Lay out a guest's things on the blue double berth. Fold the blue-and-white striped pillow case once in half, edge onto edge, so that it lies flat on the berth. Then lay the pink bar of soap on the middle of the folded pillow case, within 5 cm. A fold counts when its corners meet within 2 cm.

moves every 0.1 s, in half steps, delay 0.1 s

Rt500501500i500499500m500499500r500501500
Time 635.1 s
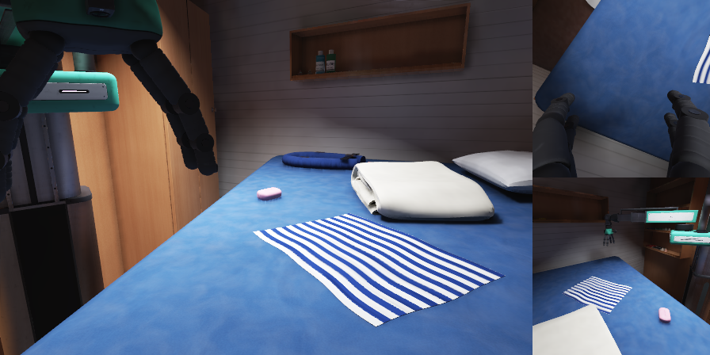C512 R471506312500600500585500553126t518426647i518574647m482574647r482426647e454444330

R510500505500512500500t500509500i500491500m500491500r500509500
R525500514500530500500t500512500i500488500m500488500r500512500
R540500521500548500500t500511500i500489500m500489500r500511500
R550500528500562500500t500508499i500490499m500490499r500510499
R557500532500568500500t500506500i500489500m500489500r500511500
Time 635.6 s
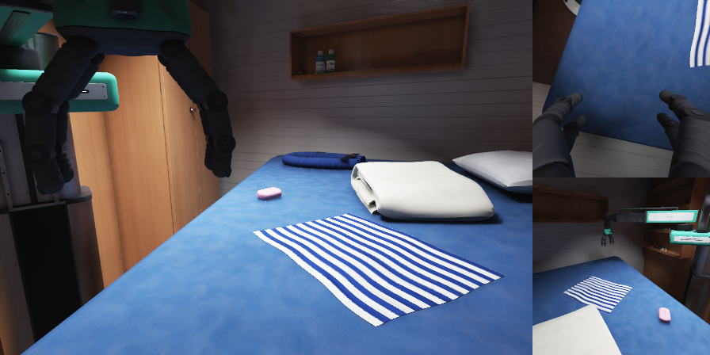C512 R479506316500600500598500522104t518440647i518560647m482560647r482440647e461444334

R559500533500570500500t500505500i500489500m500489500r500511500
R559500531500572500500t500506500i500495500m500495500r500505500
R559500531500572498500t500507500i500496500m500496500r500504500
R559500533500572498500t500498500i500497500m500497500r500503500
R559500533500572500500t500501501i500490500m500490500r500510500
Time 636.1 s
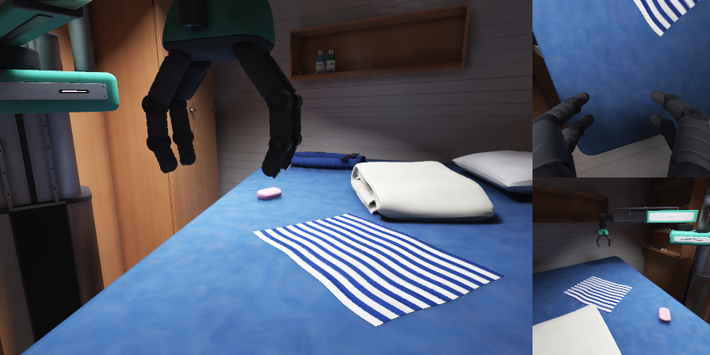C512 R494506325500600500592500461086t518448647i518550647m482550647r482450647e473444340

R559500531500570500500t500503500i500499500m500499500r500501500
R557500532500570498500t500506500i500496500m500496500r500504500
R557500532500572498500i500504500m500504500r500496500
R559500533502572500500t500501500
R559500531502572500500
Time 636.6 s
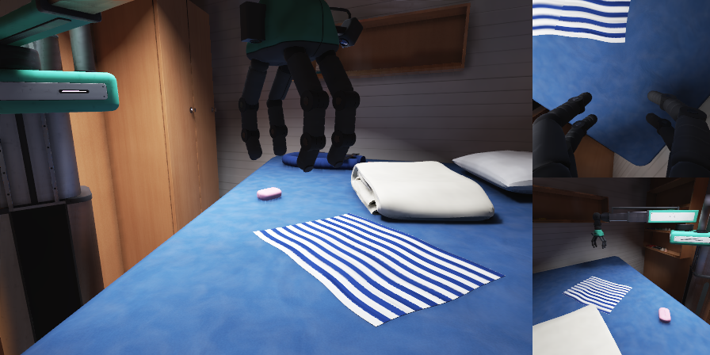C512 R510506334500600500546500411079t518451647i518546647m482546647r482454647e488444347

R559500531500572498500
R557500532500570498500
R559500533500570500500
R559500531500572500500
R559500531500572500500
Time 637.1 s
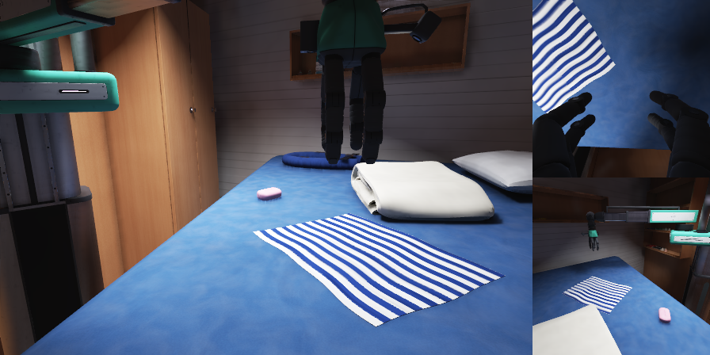C512 R527506343500600500479500402081t518451647i518548647m482548647r482452647e504444354

R557500532500570500500
R557500532500570498500
R559500533500572498500
R559500533500572500500
R550500528500562500500
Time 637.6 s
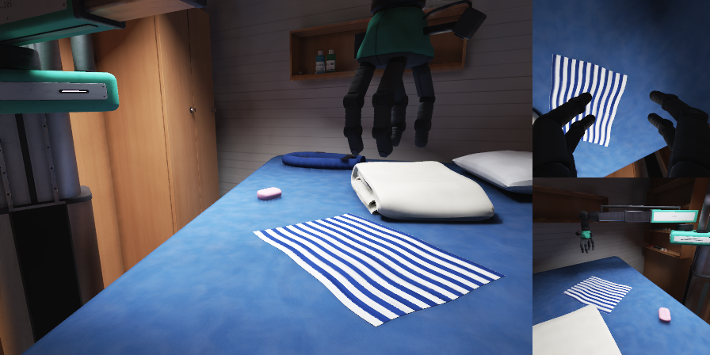C512 R543506352500600500422500438081t518451647i518548647m482548647r482452647e519444362

R538500519502546500500
R521500512502528500500
R508500505500512498500
hold
hold
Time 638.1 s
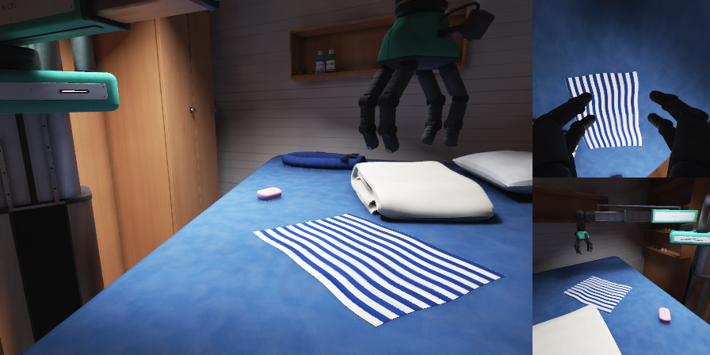C512 R551506356500600500406500465081t518451647i518548647m482548647r482452647e527444366

hold
R500500500
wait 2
R500502500
R500510500e502510500
R500520500e502520500
R500530500e502530500
R500540500e502538500
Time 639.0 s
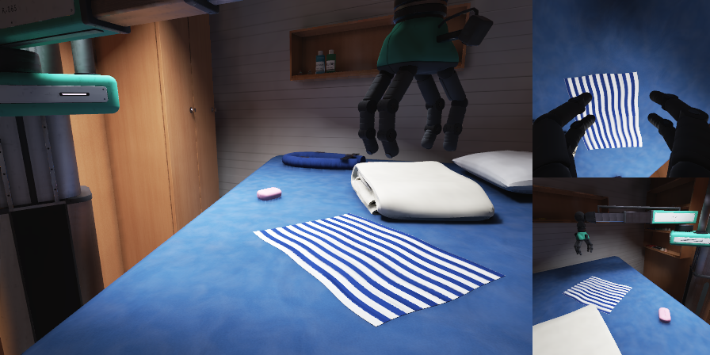C512 R551508356500600500406500465081t518451647i518548647m482548647r482452647e527447366

R500548500e502542500
R500556500e502544500
R500556500e502542500
R500556500e502542500
R500556500e502542500
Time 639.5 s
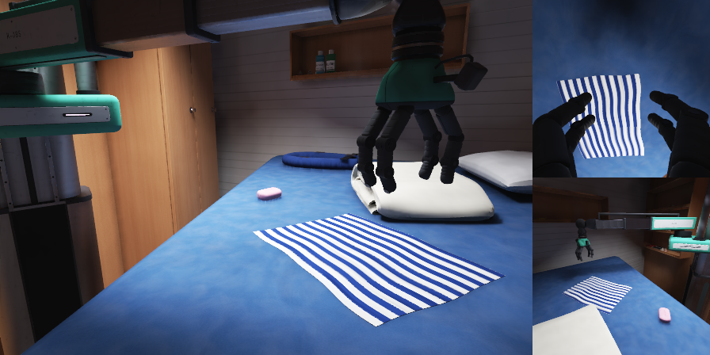C512 R551520356500600500407500465081t518451647i518548647m482548647r482452647e527458366

R500554500e502542500
R500556500e502542500
R500556500e502542500
R500556500e502542500
R500554500e502542500
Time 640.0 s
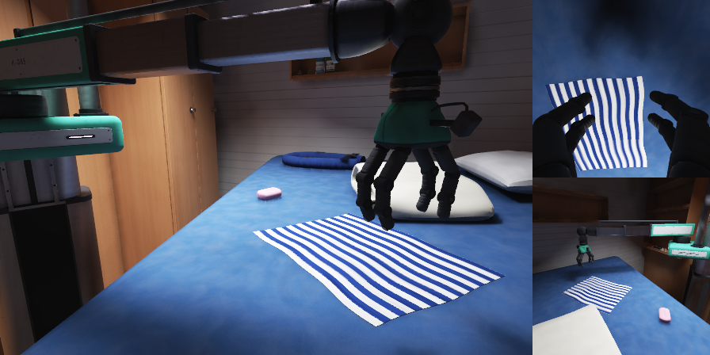C512 R551534356500600500407500465081t518451647i518548647m482548647r482452647e527473366

R500556500e502542500
R500558500e502542500
R500558500e502542500
R500556500e502542500
R500556500e502542500
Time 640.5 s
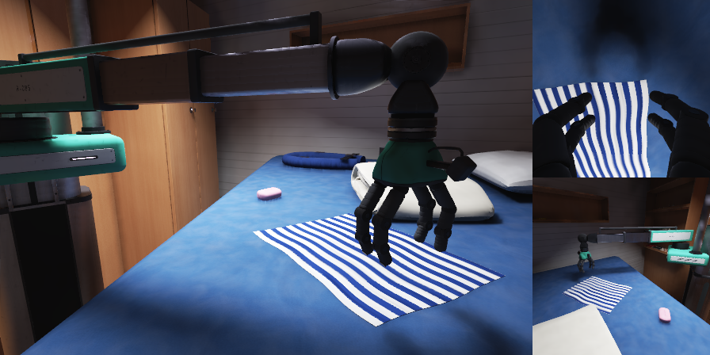C512 R551546356500600500407500465081t518451647i518548647m482548647r482452647e527486366

R500554500e502542500
R500552500e502542500
R500546500e502542500
R500534500e502534500
R500520500e502520500
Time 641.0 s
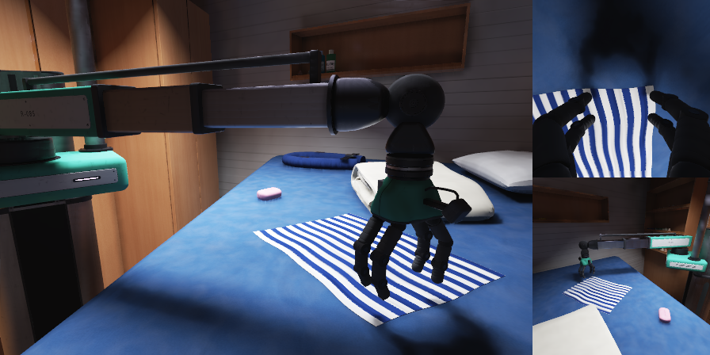C512 R551558356500600500407500465081t518451647i518548647m482548647r482452647e527498366

hold
hold
hold
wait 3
R499500512500496500500
R498500522500494500500
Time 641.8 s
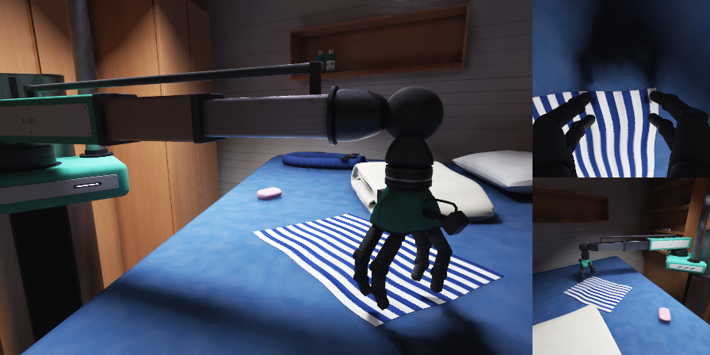C512 R550560356500600500407500464081t518451647i518548647m482548647r482452647e527498366

R499500516
R500500504500498500500
R500500500
hold
hold
R500510500e502510500
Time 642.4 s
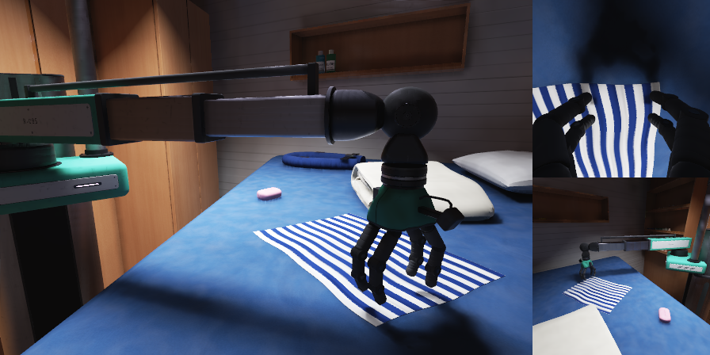C512 R550560359500600500408500461081t518451647i518548647m482548647r482452647e527498368

R500524500e502524500
R500534500e502534500
R500530500e502530500
hold
Ri500501500m500501500
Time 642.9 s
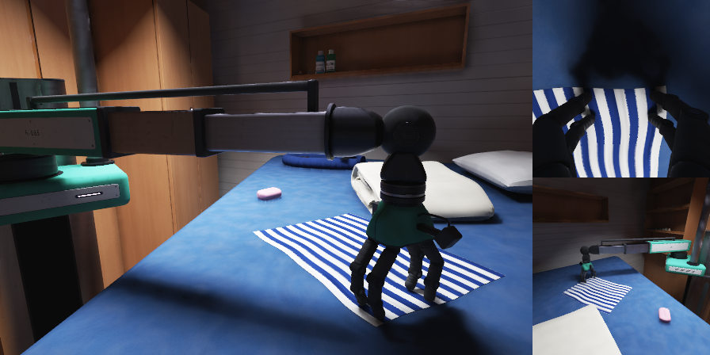C512 R550566359500600500408500461081t518451647i518548647m482548646r482451647e527504368

hold
hold
R500504500
Rt500500499i500502500
R500506500m500502501
hold
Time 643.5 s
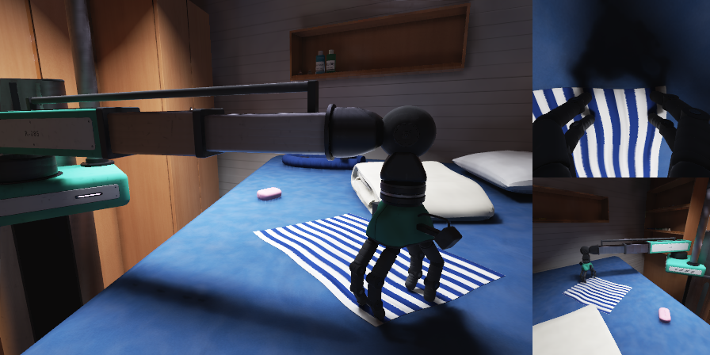C512 R550566359500600500408500461081t518451647i518548646m482548646r482451646e527505368

Ri500502501r500500501
Ri500503501
hold
Rt500500501m500503502
Rt500507500i500493501m500493501r500508501
Rt500503501i500498501m500498501r500503501
Rt500505500i500492501m500492501r500508501
Rt500508500i500486500m500486500r500514500
Rt500511500i500483500m500483500r500518500
hold
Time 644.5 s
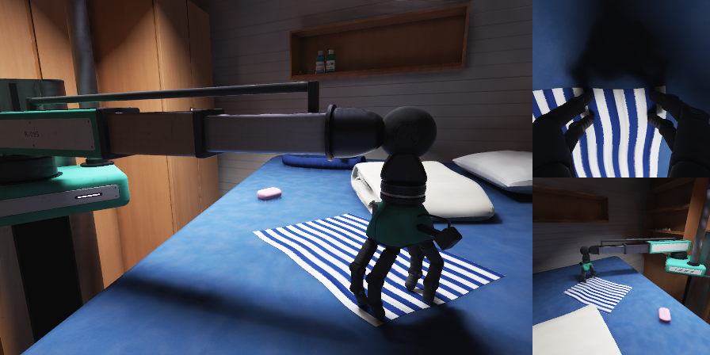C512 R550566359500600500408500461079t518453646i518547646m482547646r482450646e527505368

Rt500510500i500483500m500483500r500518500
Rt500510499i500483499m500483499r500517499
Rt500510499i500483499m500482499r500517499
Rt500510499i500483499m500483499r500517499
Rt500509499i500484499m500483499r500517499
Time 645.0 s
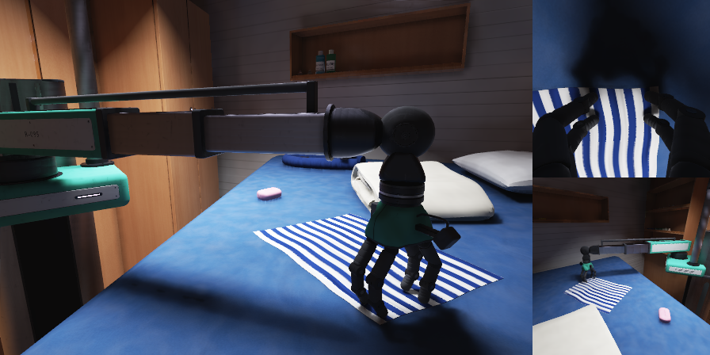C512 R550566359500600500408500461062t518461646i518539646m482540645r482459645e527505368

Rt500509499i500485499m500484499r500516499
Ri500488499m500488499r500513499
Rt500503500i500493500m500493500r500509500
Rt500501501i500496501r500506501
R504504500500500500500t500500501i500498501m500497501r500504501
Rm500498501
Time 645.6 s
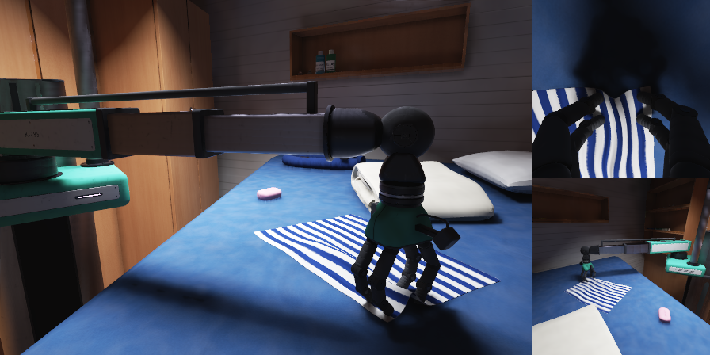C512 R550566359500600500408500462044t518470646i518530645m482530645r482467645e527505368

Rt500499501i500498501r500503501
Ri500499501
Rm500499501r500502501
hold
R504498500i500500501e500492500
R504484500t500498501e500478500
R504466498i500499501e500464500
R500458500t500495500i500506500m500506500r500495500e500460498
R500468500t500495500e498468500
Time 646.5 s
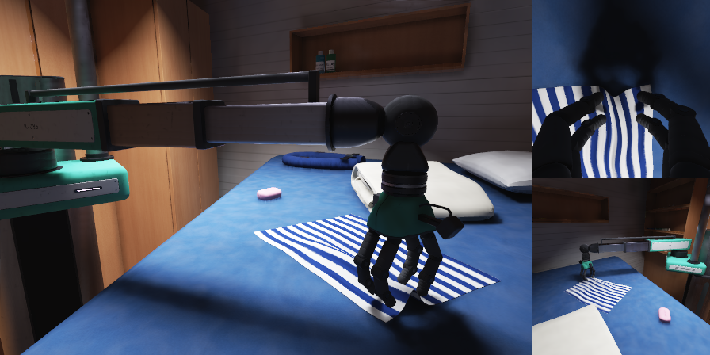C512 R550561359500600500408500462046t518468647i518530647m482530646r482469646e527501368

Ri500506500
hold
hold
Rm500501501
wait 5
R498500498502486500500t500502500i500497500m500497500r500502501
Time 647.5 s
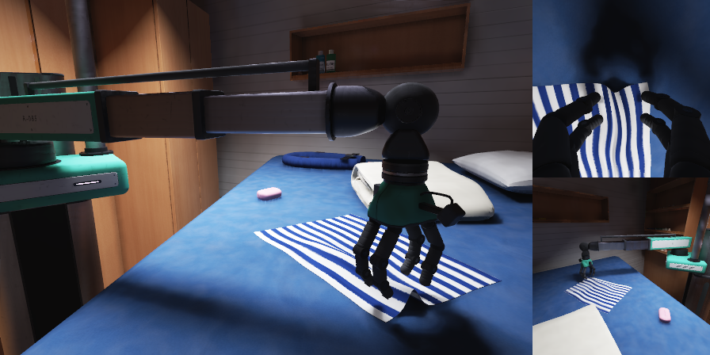C512 R550559359500600500408500462057t518463647i518536647m482537647r482464646e527497368

R498500496506468502500t500506499i500492499m500491498r500508499
R498498496508454503500t500502500i500498500m500498499r500502500
R498498496510446503500t500506499i500493499m500493499r500507499
R498498496512442501500t500500501i500502501m500502501r500498501
R498500494512442499500
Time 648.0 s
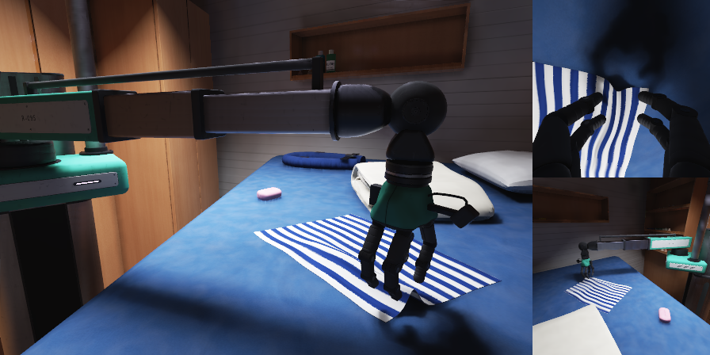C512 R550558358497600506425502434048t518467646i518531646m482531646r482469646e528497365

R498498494512442499500
R498498494512442499500t500499500i500501500
R498496494514442497500
R498496494514444495500
R496496494514444495500
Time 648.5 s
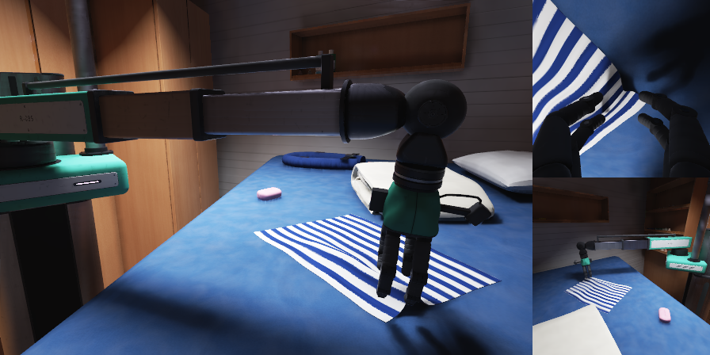C512 R549557357493598516477514404050t518467647i518533647m482533647r482467647e530497357

R496496496516442495500
R498496496515442493500
R498496494515446491500
R498496496513456493500
R498498496510468495500
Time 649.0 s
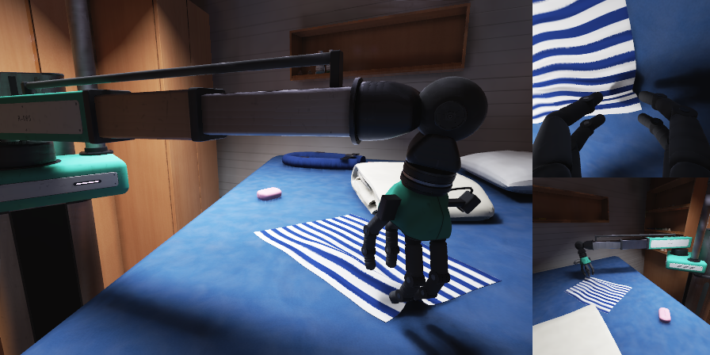C512 R548556356489596525530527409050t518467647i518533647m482533647r482467647e532497351

R500498498504484498500
hold
R500500502500500500500
hold
R500500500
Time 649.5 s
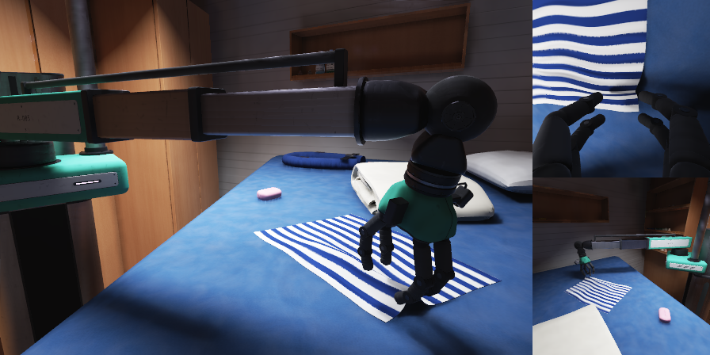C512 R547556356488596526540529413050t518467647i518533647m482533647r482467647e533497351

hold
R500504500
R500518500e500518500
R500532500e500532500
R500538500e500536498
R500530500e500530498
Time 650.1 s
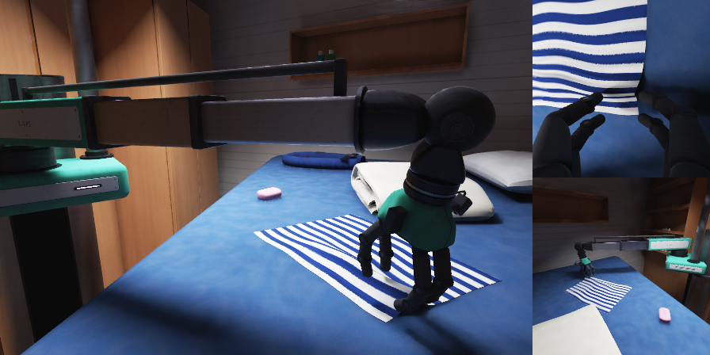C512 R547560356488596526540529413050t518467647i518533647m482533647r482467647e533501351

R500514500e500514498
hold
hold
hold
Rt500505501i500497501
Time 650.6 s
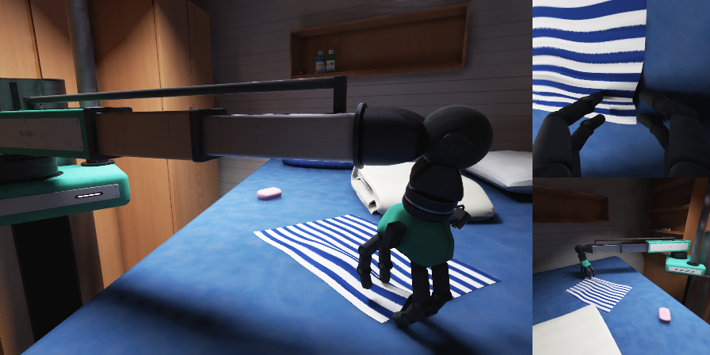C512 R547563356488596526540529413050t518467647i518533647m482533647r482467647e533505350

Rt500507500i500494499
Rt500510498
Rt500510498i500494499
Rt500509498i500494499
Rt500508499i500494499
Rt500508499i500494499
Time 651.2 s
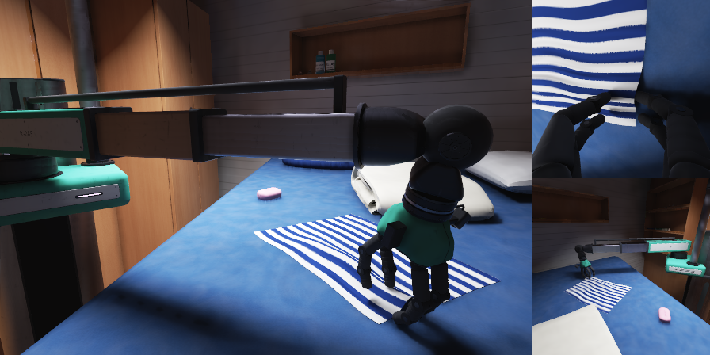C512 R547563356488596526540529413030t518480646i518525646m482533647r482467647e533505350

Rt500507499i500494499
Rt500507498i500494498
Rt500508498i500494498
Rt500507498i500494498
Rt500507498i500494498
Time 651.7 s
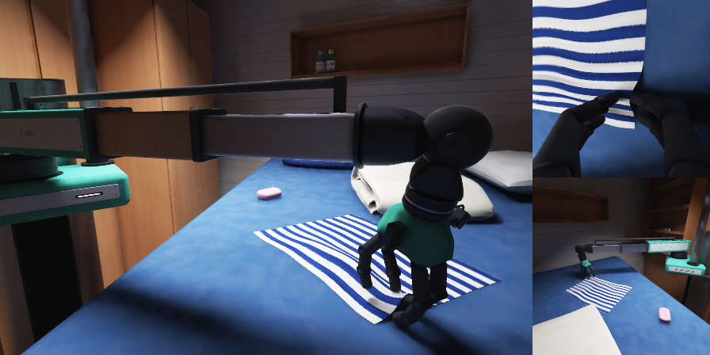C512 R547563356488596526540529413010t518491643i518517644m482533647r482467647e533505350

Rt500507498i500495498
Rt500507498i500495498
Rt500507497i500495498
Rt500508497
Rt500508496
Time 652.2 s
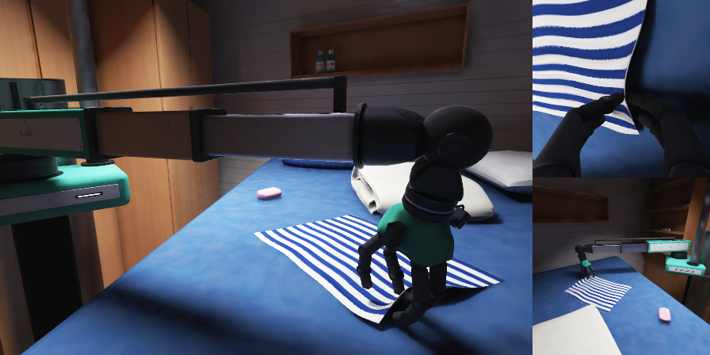C512 R547563356488596526540529413001t518497643i518514643m482533647r482467647e533505351

hold
Rt500508496i500494498
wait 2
R500496500t500509496i500494498
R500486500t500509495e500486498
R500478500i500494498e500478498
R500480500i500494498e500480498
hold
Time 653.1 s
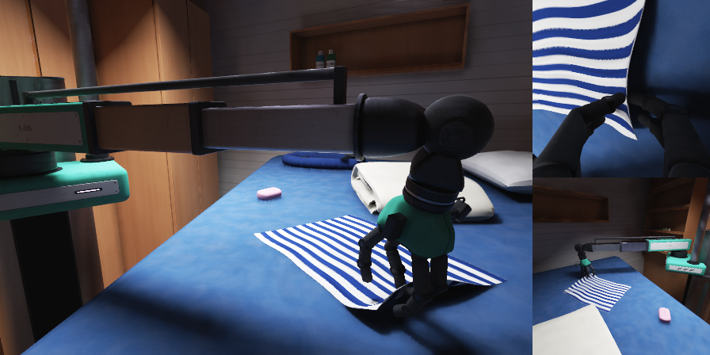C512 R547560356488596526540529413001t518499643i518516643m482533647r482467647e533502351

hold
Ri500494498
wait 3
R498504504492500497500
R495508510483500491500
R491510517475500488500
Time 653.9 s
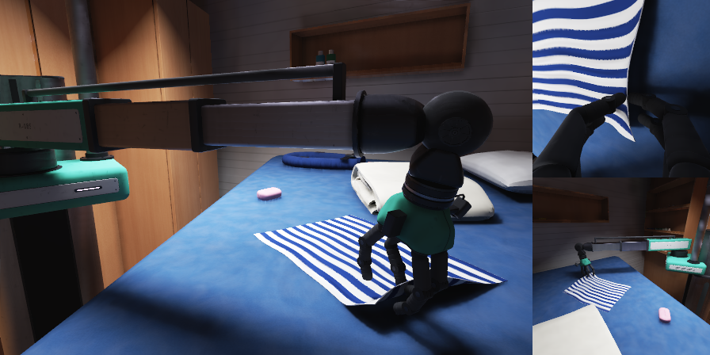C512 R547560356489596524541527413001t518499643i518516643m482533647r482467647e532501352

R489510519471500486500
R490508521469500486500i500494498
R490502521469500484500
R488498527469500484500
R482492532469500486500i500494498
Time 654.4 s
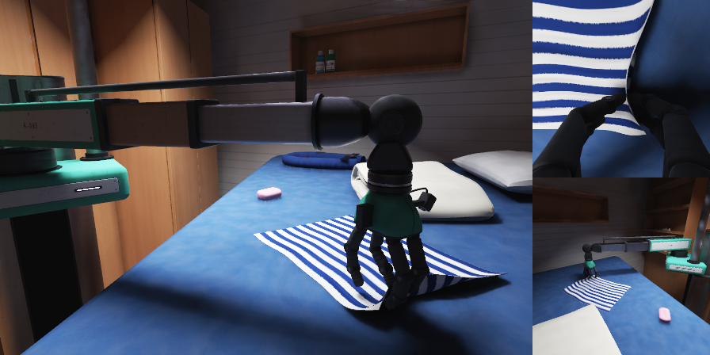C512 R545562360501600497542497409001t518500642i518516643m482533647r482467647e521501372

R483488537469500486500
R479484540471500484500
R474484550475500488500i500494498
R471486559481500491500
R476490550487500493500
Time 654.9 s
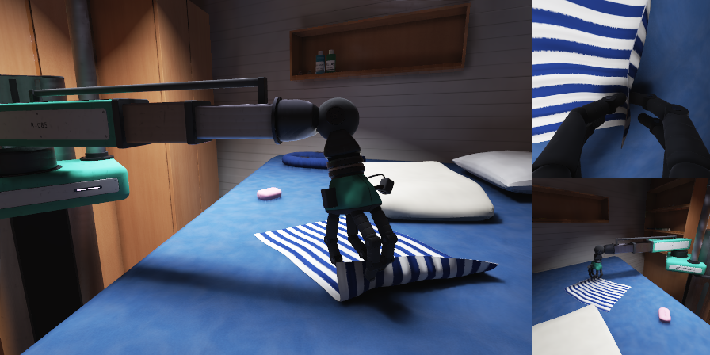C512 R540559371514594470540466415001t518500642i518517643m482533647r482467647e507501396

R481494536492500497500
R491498519
hold
hold
hold
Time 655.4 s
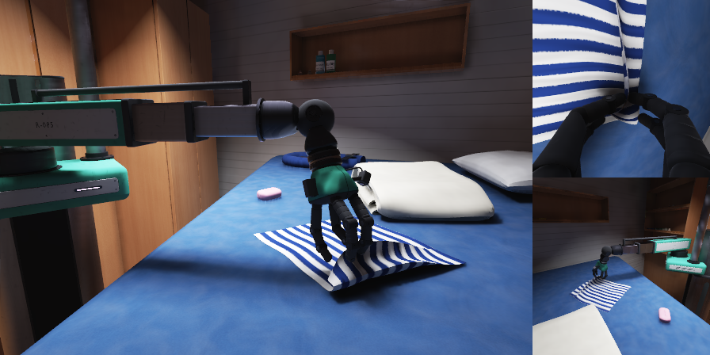C512 R536557379517591463538459417001t518500642i518517643m482533647r482467647e501501407

hold
hold
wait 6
R503500490
R508500477
R513500467
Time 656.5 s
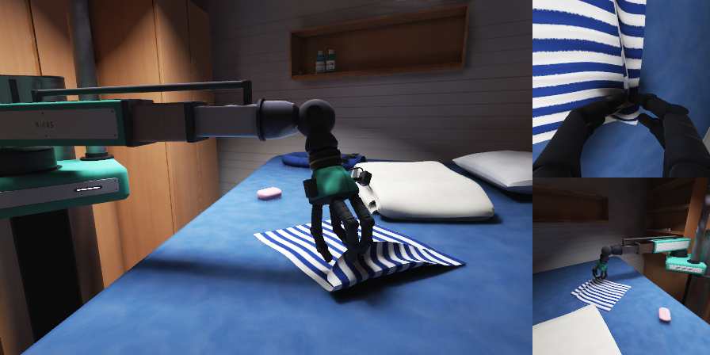C512 R536557378517591463538459417001t518500642i518517643m482533647r482467647e501501406

R517500463
R513500467
R510500479
R505500490
hold
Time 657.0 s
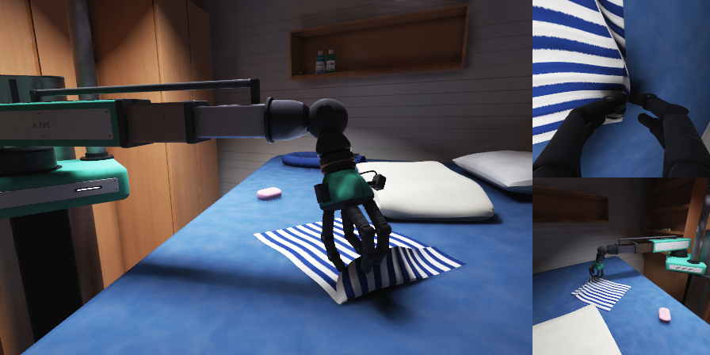C512 R540557370517591463539460417001t518500642i518517643m482533647r482467647e505501399

hold
hold
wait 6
R500496500
R500488500e498488500
R500482500e498482500
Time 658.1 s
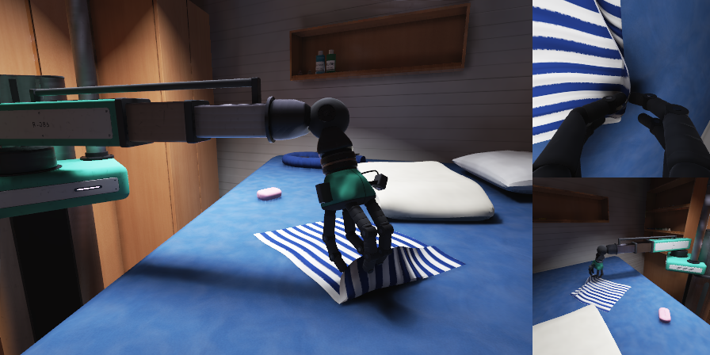C512 R540556369517591463538459417001t518500642i518517643m482533647r482467647e505500398

R500484500e498484500
hold
hold
hold
hold
hold
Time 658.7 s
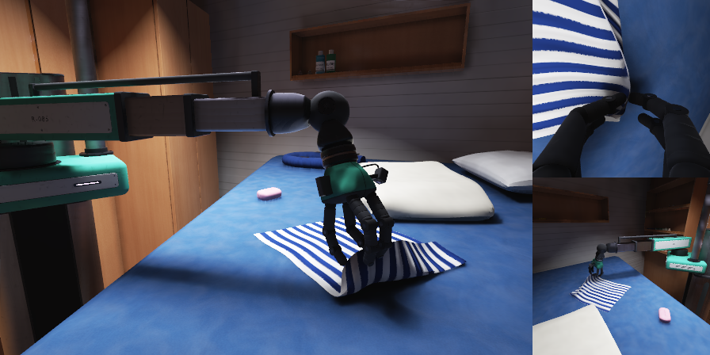C512 R540554369517591463538459417001t518500642i518517643m482533647r482467647e505497398

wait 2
R500500498
R502506494508500503500
R505514490517500507500
R509518485523500510500
R511518483527500512500
R511514481529500514500
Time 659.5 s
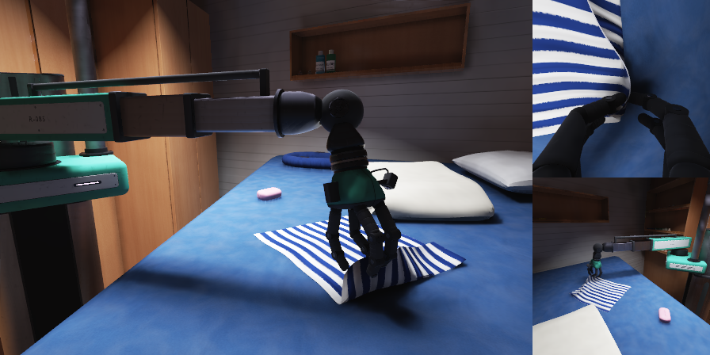C512 R541557367511596476540474412001t518500642i518517642m482533647r482467647e509497391

R511512481529500514500
R510508479529500514500
R511502481529500514500
R511498481529500514500
R511494481529500514500
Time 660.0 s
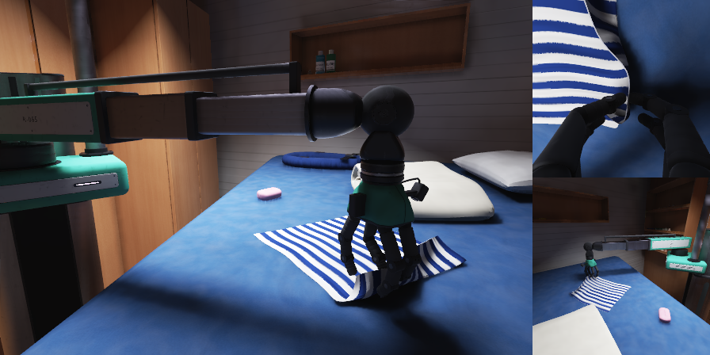C512 R544559362498600504542504409001t518500642i518517642m482533647r482467647e520497371

R510490479529500514500
R511488481529500514500
R507486485523500512500
R505488490517500509500
hold
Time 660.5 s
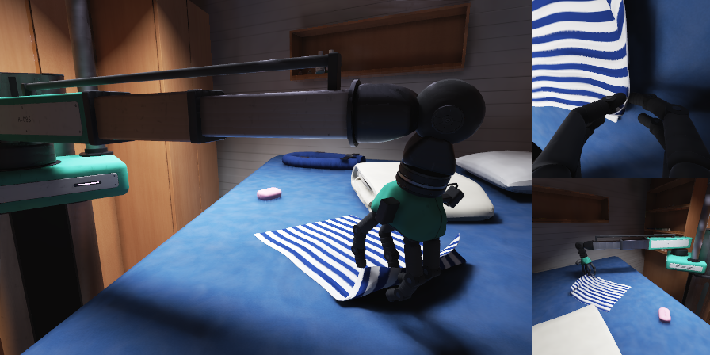C512 R546555358486594530540533414001t518500642i518517642m482533647r482467647e532497351

hold
hold
hold
hold
hold
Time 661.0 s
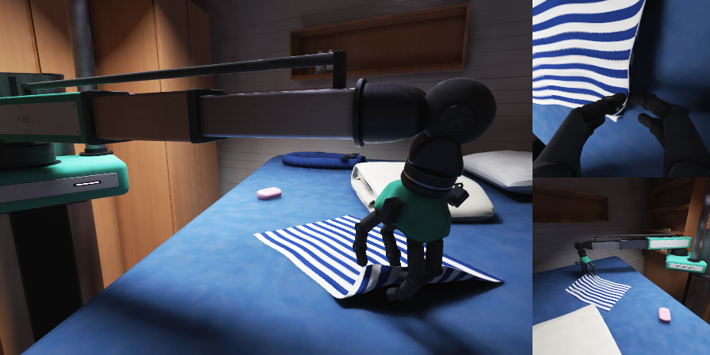C512 R546555358486594531539534415001t518500642i518517642m482533647r482467647e532497350

hold
hold
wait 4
R500504500
R500518498e502518498
R500532498e502534498
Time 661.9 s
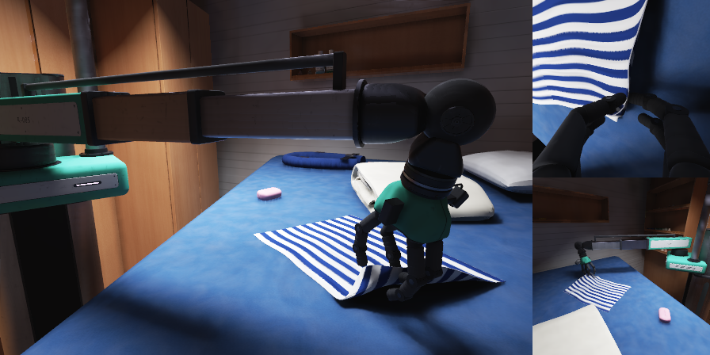C512 R546556358486594531539534415001t518500642i518517642m482533647r482467647e532498350

R500538500e502538498
R500530502e502530500
R500514500e502514500
hold
R500498500
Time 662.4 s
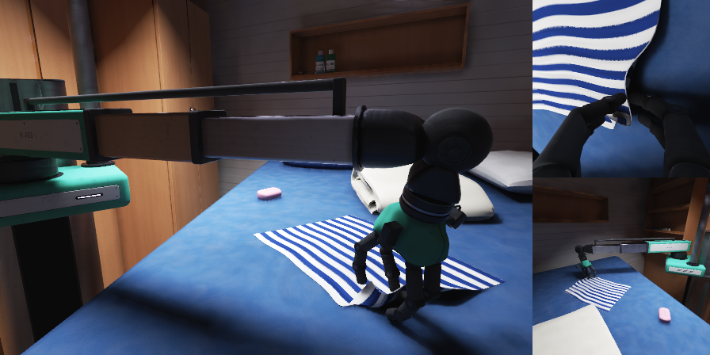C512 R546563358486594531539534415001t518500642i518517642m482533647r482467647e532505350

hold
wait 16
R507500487
R512500479
R509500485
R502500496
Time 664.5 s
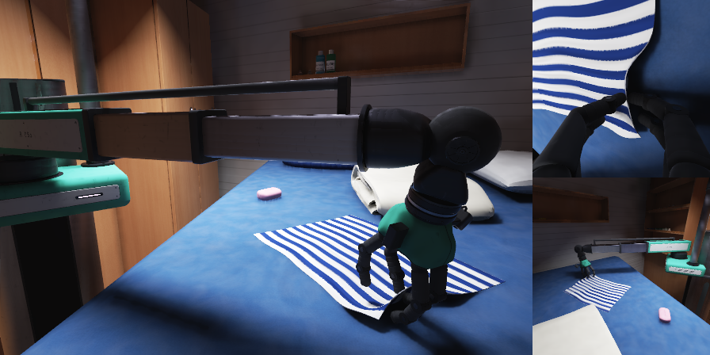C512 R547563355486594531539534415001t518500642i518517642m482533647r482467647e534505348

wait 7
Rm500498501r500502501
Rm500494499r500506499
hold
Rm500494499r500506499
Rm500494499r500506499
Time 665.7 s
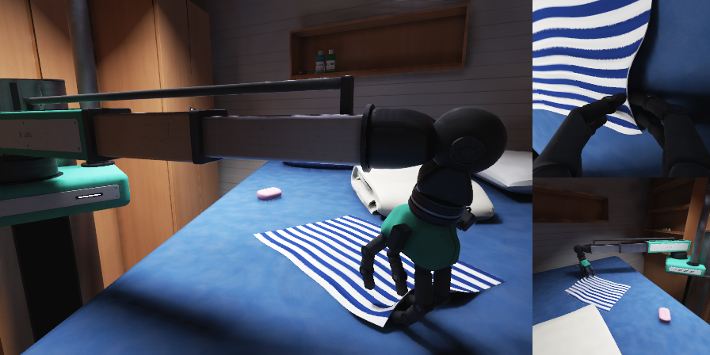C512 R548563355486594531539534415001t518500642i518517642m482529646r482471646e534505347

Rm500494499r500506499
Rm500494499r500506499
Rm500494499r500506499
Rm500494498r500506498
Rm500494498r500506498
